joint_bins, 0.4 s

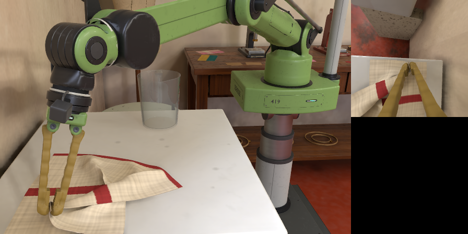R joints 39 71 94 1 69 -56, 921 -708 903, 28 -22 -94, 24 -93 29, 2. Torso joints 200. Camera 1413 -533 1244, -93 5 -37, 6 100 0

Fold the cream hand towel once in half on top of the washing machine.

131 125 128 127 112 133 0 128
